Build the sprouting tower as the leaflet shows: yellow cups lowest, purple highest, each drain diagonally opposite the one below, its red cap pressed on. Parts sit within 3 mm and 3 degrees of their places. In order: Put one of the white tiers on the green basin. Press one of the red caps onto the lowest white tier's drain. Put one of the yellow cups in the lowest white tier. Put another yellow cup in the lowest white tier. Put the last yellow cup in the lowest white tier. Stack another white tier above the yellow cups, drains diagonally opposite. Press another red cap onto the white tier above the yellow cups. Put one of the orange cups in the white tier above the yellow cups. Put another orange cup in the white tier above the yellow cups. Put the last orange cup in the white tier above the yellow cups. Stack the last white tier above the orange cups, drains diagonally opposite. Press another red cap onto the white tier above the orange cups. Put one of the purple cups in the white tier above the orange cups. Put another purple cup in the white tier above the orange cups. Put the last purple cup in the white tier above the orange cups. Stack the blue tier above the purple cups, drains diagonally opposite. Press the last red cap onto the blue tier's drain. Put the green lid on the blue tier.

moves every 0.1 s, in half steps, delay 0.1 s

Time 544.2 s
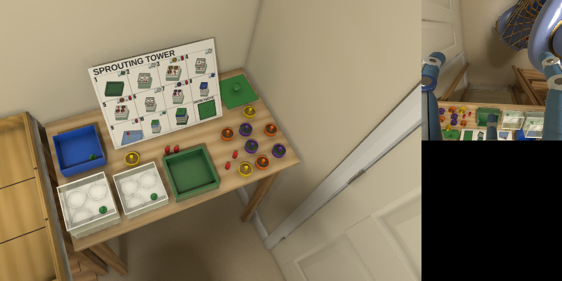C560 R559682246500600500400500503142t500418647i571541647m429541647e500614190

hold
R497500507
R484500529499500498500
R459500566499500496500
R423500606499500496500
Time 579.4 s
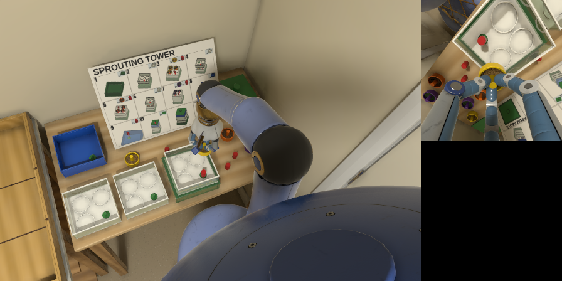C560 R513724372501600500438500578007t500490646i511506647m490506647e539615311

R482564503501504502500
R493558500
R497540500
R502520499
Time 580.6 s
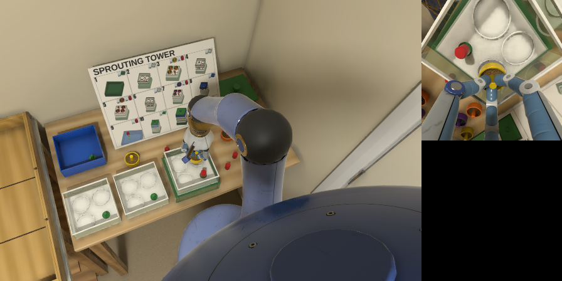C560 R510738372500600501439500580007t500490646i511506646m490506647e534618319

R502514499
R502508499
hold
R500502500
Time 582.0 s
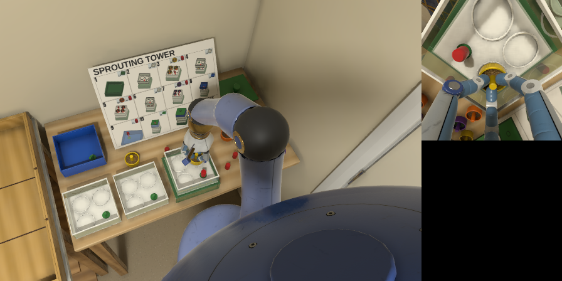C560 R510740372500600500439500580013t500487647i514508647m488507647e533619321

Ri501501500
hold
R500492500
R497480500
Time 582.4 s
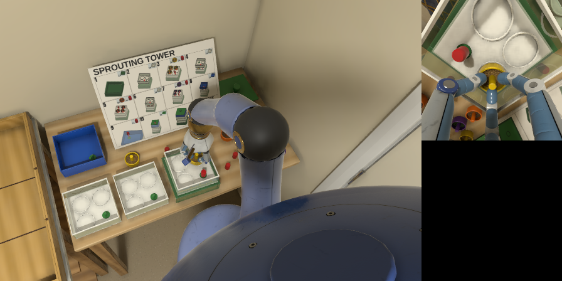C560 R510740372500600500439500580020t500482647i516509647m484509647e534619320

R487466499500502500500
R471456501
R446460504500504500500
R420476505498506501500
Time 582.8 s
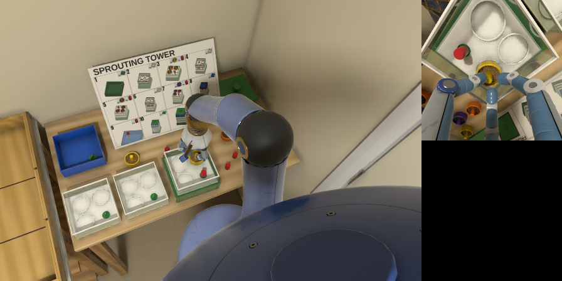C560 R506733373500600501440499580020t500482647i516509647m484509647e534617317

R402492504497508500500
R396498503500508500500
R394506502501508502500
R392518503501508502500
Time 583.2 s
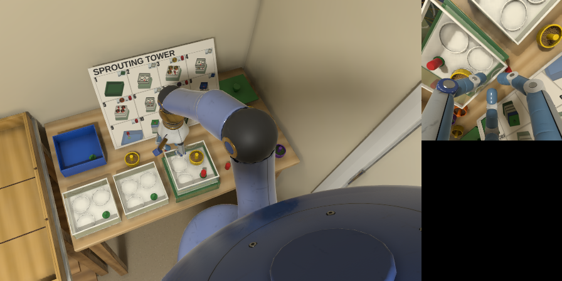C560 R489731373501600500444500583020t500482647i516509647m484509647e527620321

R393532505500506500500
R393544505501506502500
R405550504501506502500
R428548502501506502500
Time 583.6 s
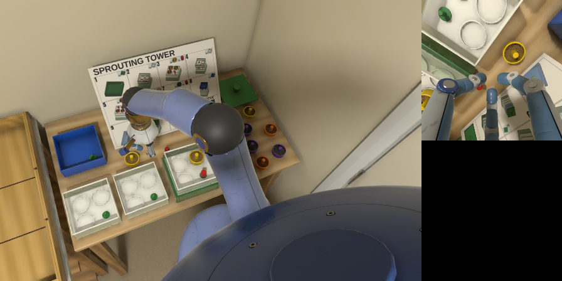C560 R463738375501600500449501586020t500482647i516509647m484509647e510630330

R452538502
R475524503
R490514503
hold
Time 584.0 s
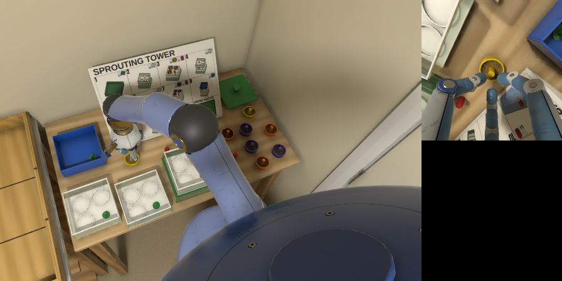C560 R454745375501600500451500587020t500482647i516509647m484509647e504635332

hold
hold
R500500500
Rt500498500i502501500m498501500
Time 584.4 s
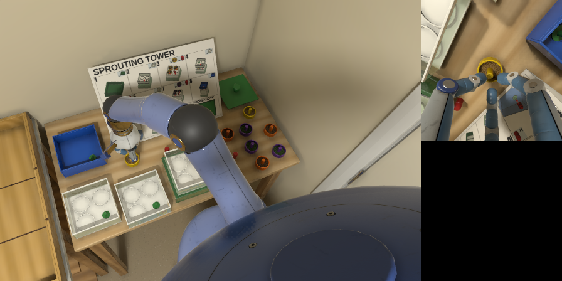C560 R454746375501600500451500587020t500482647i516509647m484509647e504635332

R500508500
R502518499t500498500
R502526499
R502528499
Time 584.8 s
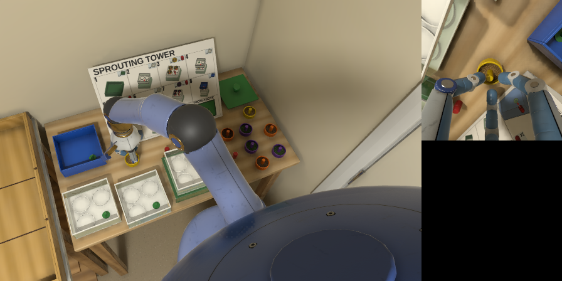C560 R454749375501600500451500587024t500480647i517510647m483510647e503637333

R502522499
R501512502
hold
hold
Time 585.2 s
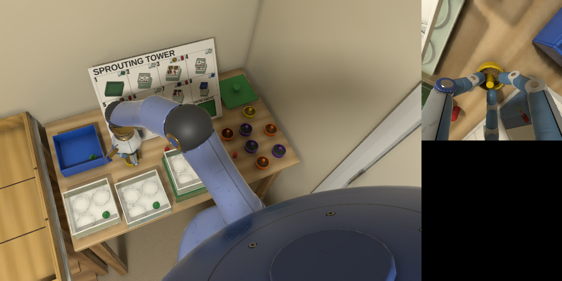C560 R454752375501600500451500587025t500480647i517510647m482510647e502638334

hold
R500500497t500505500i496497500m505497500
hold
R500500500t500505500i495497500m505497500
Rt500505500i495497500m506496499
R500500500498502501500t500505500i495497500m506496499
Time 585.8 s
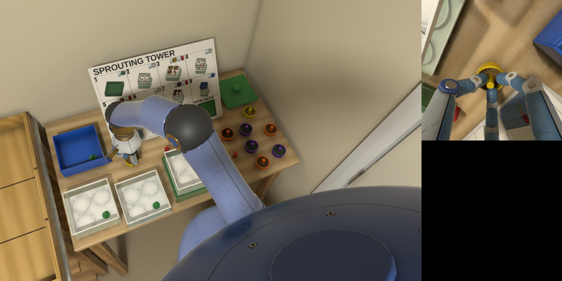C560 R454752375500600500451500587015t500484647i514508647m487508647e502638334

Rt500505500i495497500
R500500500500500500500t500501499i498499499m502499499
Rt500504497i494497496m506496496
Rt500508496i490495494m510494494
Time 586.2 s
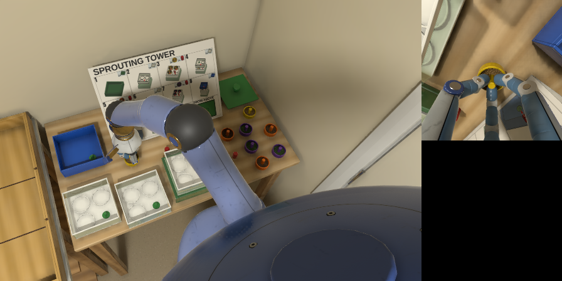C560 R454752375500600500451500587009t500487648i511506648m490506648e502638334

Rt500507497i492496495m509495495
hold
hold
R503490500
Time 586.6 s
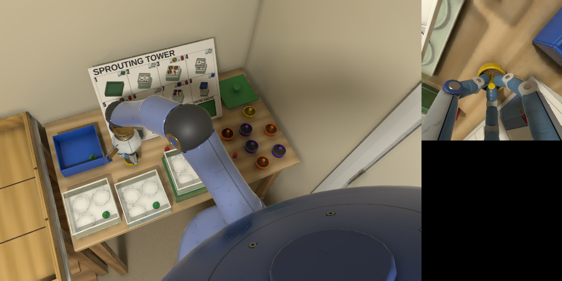C560 R454752375500600500451500587008t500488647i510506646m490506647e502638334

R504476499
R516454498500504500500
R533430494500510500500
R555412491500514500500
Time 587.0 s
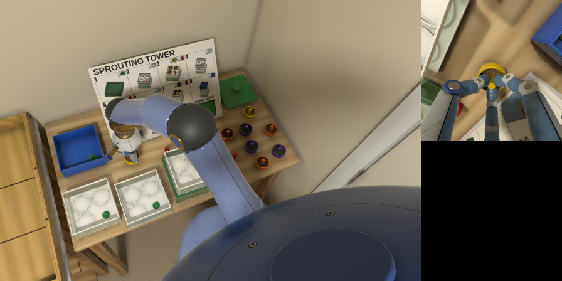C560 R457746375500600500453500588008t500488647i510506646m490506647e507633331

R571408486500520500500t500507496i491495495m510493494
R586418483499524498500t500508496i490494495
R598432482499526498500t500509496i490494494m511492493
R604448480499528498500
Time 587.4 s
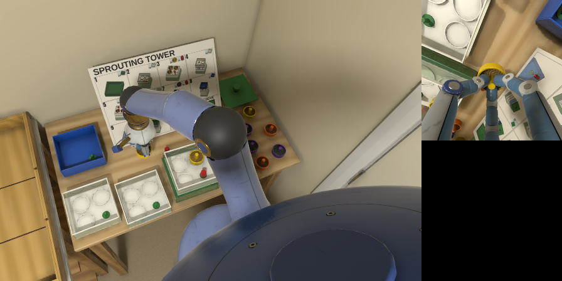C560 R472728371500600501467499594007t500488646i510506646m490506647e522621319

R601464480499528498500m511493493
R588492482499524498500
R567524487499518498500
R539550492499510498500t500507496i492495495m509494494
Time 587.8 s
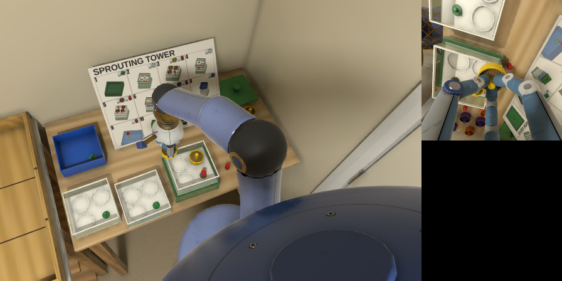C560 R492723367499600501484499599007t500488647i510506646m490506646e533616312

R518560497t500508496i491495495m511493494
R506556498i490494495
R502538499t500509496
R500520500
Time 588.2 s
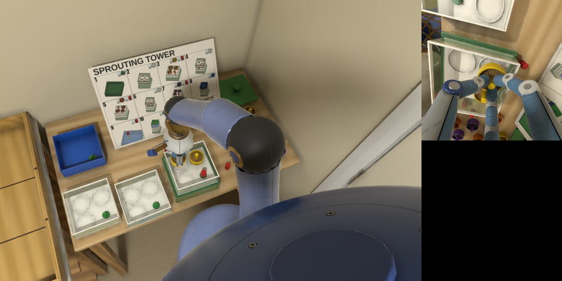C560 R495734367500600500487500599007t500488646i510506646m490506647e530618315

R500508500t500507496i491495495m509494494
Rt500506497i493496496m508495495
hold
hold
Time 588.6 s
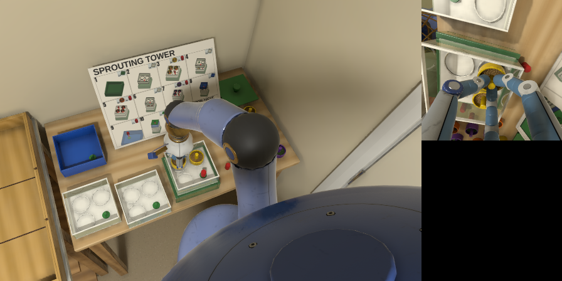C560 R495737367500600500487500599007t500488646i510505646m490506646e529618317

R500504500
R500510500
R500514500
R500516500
